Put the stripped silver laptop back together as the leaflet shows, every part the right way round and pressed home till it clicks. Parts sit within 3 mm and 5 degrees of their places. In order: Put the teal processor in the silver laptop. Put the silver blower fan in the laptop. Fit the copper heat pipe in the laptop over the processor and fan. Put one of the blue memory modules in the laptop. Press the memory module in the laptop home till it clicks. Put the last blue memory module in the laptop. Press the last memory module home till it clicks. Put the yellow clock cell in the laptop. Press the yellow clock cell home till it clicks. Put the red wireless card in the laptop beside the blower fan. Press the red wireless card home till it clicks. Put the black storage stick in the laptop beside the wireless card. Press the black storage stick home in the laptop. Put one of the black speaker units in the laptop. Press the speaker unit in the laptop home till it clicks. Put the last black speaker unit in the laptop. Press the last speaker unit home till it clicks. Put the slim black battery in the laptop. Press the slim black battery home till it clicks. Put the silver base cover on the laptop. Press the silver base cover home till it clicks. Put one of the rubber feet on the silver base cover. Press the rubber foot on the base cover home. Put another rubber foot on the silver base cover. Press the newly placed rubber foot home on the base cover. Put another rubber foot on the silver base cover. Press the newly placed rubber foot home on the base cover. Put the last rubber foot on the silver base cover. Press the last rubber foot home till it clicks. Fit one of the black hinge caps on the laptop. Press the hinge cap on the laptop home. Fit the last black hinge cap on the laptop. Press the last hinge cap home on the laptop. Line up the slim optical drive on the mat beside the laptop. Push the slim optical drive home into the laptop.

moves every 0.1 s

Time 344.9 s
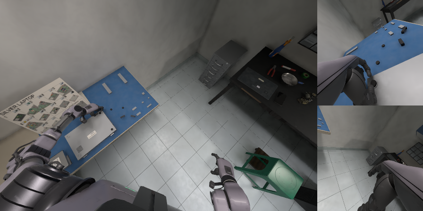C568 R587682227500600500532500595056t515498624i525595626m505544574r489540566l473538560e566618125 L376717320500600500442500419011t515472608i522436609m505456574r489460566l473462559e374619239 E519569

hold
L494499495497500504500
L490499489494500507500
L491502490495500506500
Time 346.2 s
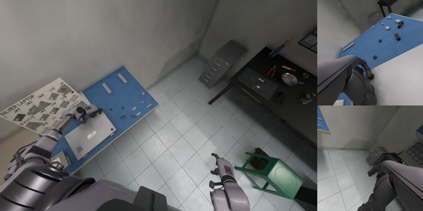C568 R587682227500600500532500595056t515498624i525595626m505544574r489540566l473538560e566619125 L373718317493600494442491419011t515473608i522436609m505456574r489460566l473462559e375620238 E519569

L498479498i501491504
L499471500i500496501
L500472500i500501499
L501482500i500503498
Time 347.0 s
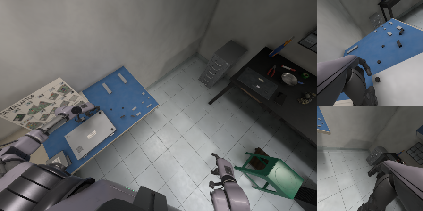C568 R587682227500600500532500595056t515498624i525595626m505544574r489540566l473538560e566618125 L373707316493600493442490419015t515475608i523432610m505456574r489460566l473462559e366607237 E519569

B501499508
B502498521
B504496537
B506494550
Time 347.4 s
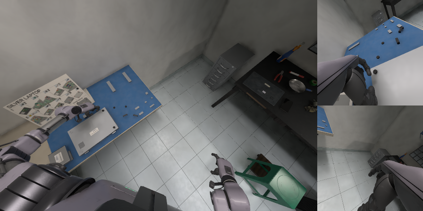C569 R584683227500600500532500595056t515498624i525595626m505544574r489540566l473538560e563619125 L369707316493600493442490419015t515475608i523432610m505456574r489460566l473462559e362607236 E519569

B508492562
B509491570
B509491574
B509491576
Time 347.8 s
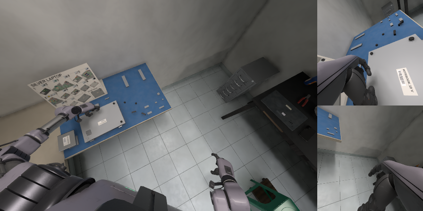C568 R585683230500600500530500595056t515498624i525595626m505544574r489540566l473538560e564619126 L368707314493600493444490418015t515475608i523432610m505456574r489460566l473462559e364607238 E519569

B509491575
B508491569
B507492560
B506494549
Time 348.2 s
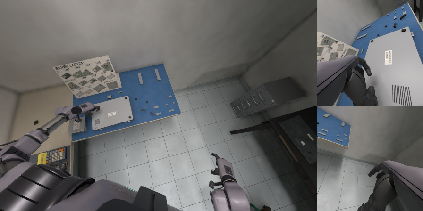C569 R583684229500600500530500595056t515498624i525595626m505544574r489540566l473538560e563620125 L366708312493600493444491418015t515475608i523432610m505456574r489460566l473462559e361608235 E519569

B504496535
B502498518
hold
hold
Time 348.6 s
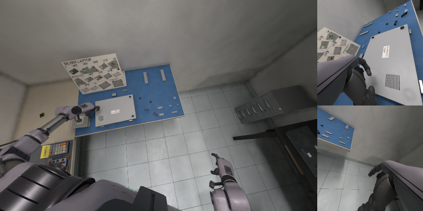C569 R587681227500600500532500595056t515498624i525595626m505544574r489540566l473538560e566617125 L373706316493600494442491419015t515475608i523432610m505456574r489460566l473462559e366605237 E519569

hold
hold
hold
L513500504
L527501508501500499500
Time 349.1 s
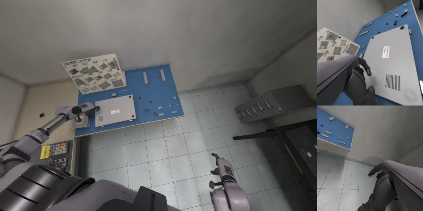C569 R587681227500600500532500595056t515498624i525595626m505544574r489540566l473538560e567617125 L374706316493600493442490419015t515475608i523432610m505456574r489460566l473462559e366606236 E519569

L543502512
L552502514501500499500
L560502517502501499500
L562502518502501498500
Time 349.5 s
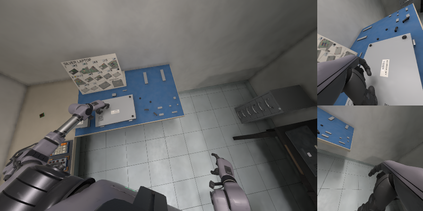C569 R587681227500600500532500595056t515498624i525595626m505544574r489540566l473538560e566617125 L394706322494600495442493419015t515475608i523432610m505456574r489460566l473462559e375620234 E519569

L563502518
L563502518501500499500
L564502519502500499500
L565502518502500498500
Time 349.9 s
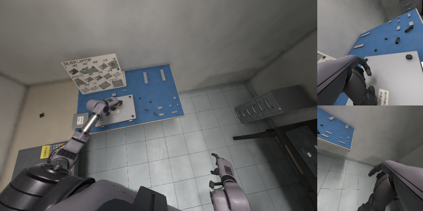C569 R587681227500600500532500595056t515498624i525595626m505544574r489540566l473538560e566617125 L420707330496600497441495419015t515475608i523432610m505456574r489460566l473462559e396637235 E519569

L564502518
L563502518501501499500
L564502519502501498500
L564502518
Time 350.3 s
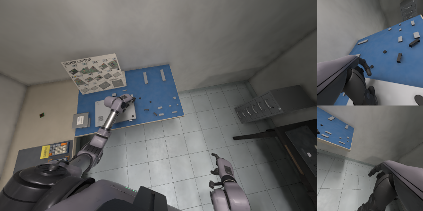C569 R587681227500600500532500595056t515498624i525595626m505544574r489540566l473538560e566617125 L444708337498600498441498420015t515475608i523432610m505456574r489460566l473462559e421647241 E519569

L563502517502500499500
L562502518502500499500
L559503517502500499500
L554506516501501499500
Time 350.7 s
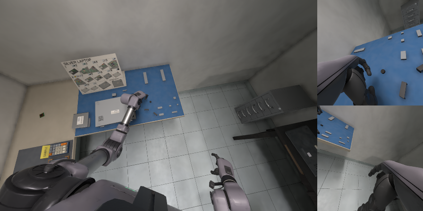C569 R587681227500600500532500595056t515498624i525595626m505544574r489540566l473538560e566617125 L473709345501600501440501420015t515475608i523432610m505456574r489460566l473462559e444648248 E519569

L538512510501501499500
L521517506
L507514501
hold
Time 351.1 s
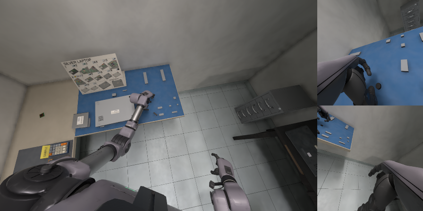C569 R587681227500600500532500595056t515498624i525595626m505544574r489540566l473538560e566617125 L484715348502600502440502420015t515475608i523432610m505456574r489460566l473462559e453646253 E519569

L500501500
hold
hold
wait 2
L499510500
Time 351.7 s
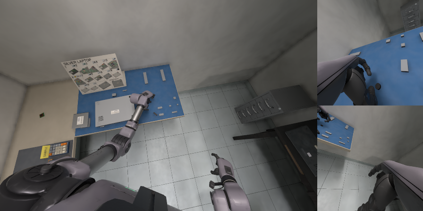C569 R587681227500600500532500595056t515498624i525595626m505544574r489540566l473538560e567617125 L484715348502600502440502420015t515475608i523432610m505456574r489460566l473462559e453646253 E519569

L499519500
L500522500500499500500
L501518501
L501513500
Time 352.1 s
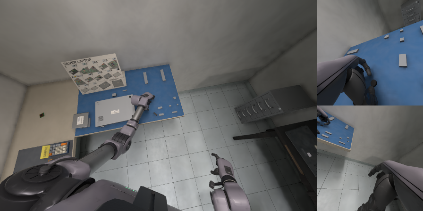C569 R587681227500600500532500595056t515498624i525595626m505544574r489540566l473538560e567617125 L484723348502600502440502420015t515475608i523432610m505456574r489460566l473462559e454645256 E519569

L500509500
hold
hold
L500500500
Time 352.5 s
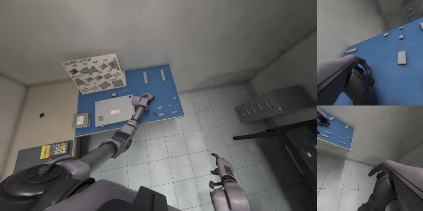C569 R587681227500600500532500595056t515498624i525595626m505544574r489540566l473538560e566617125 L484725348502600502441503420015t515475608i523432610m505456574r489460566l473462559e454644257 E519569

hold
hold
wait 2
L501499500
hold
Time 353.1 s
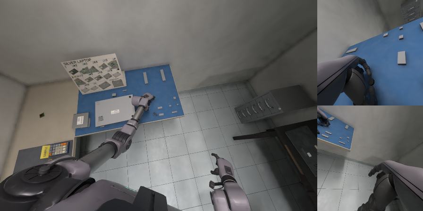C569 R587681227500600500532500595056t515498624i525595626m505544574r489540566l473538560e567617125 L484725348502600502441503420015t515475608i523432610m505456574r489460566l473462559e454644257 E519569

L501500500
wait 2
Lt500498500i500504500
Lt500497500i499505500
Lt500497500i499505500
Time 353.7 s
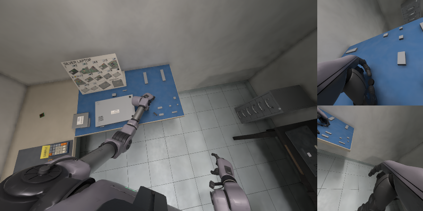C569 R587681227500600500532500595056t515498624i525595626m505544574r489540566l473538560e567617125 L484725348502600502441503420012t515473608i522435610m505456574r489460566l473462559e455644257 E519569

Lt500497500i499505500
Li499505500
Lt500497500i499505500
Lt500497500i499505500
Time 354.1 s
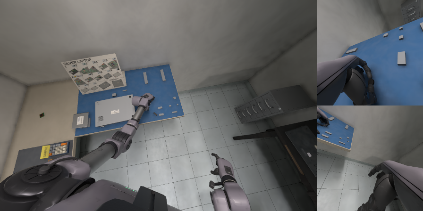C569 R587681227500600500532500595056t515498624i525595626m505544574r489540566l473538560e567617125 L484725348502600502441503420007t515470608i522441610m505456574r489460566l473462559e455644257 E519569

Lt500497500i500505500
Lt500501500i500501499
Lt501497498i500503497m500500499r500500499l500500499
Lt501496498i500504497m500500497r500500497l500500497
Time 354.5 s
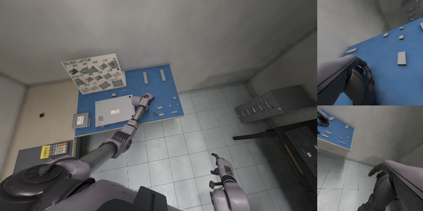C569 R587681227500600500532500595056t515498624i525595626m505544574r489540566l473538560e566617125 L484725348502600502441503420005t515470608i522443610m505456574r489460566l473462559e455644257 E519569

Lt501495499i500505498
L500499500t501494499i500506498m500500497r500500497l500500498
L500496500t501493498i500507497m500500497r500500497l500500498
L500493500t501492497i499508496m500500497l500500498
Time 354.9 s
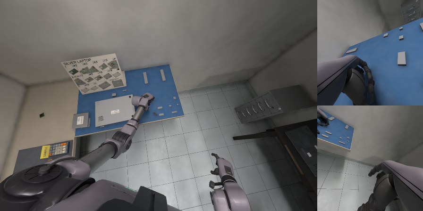C569 R587681227500600500532500595056t515498624i525595626m505544574r489540566l473538560e567617125 L484725348502600502441503420004t515469609i522443610m505456570r489460562l473462556e454644257 E519569

L500489500m500500497r500500497l500500498
L500485500
L500482500t502492497m500500497r500499497l500499498
L500485500
